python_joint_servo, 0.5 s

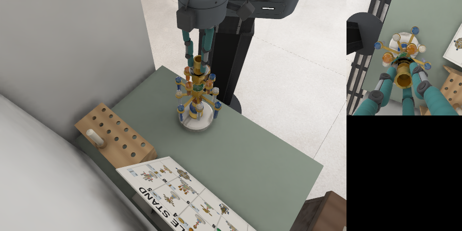R joints -25 62 5 134 -12 48 5, 395 -73 311, 0 0 -100, 81 59 0, 31. Torso joints 879. Base. Camera 792 -32 706, -48 -17 -86, -21 97 -7
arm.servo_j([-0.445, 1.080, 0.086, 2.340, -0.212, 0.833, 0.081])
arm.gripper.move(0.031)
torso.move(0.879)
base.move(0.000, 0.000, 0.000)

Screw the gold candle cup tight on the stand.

arm.servo_j([-0.490, 1.142, 0.103, 2.323, -0.211, 0.831, 0.533])
arm.gripper.move(0.028)
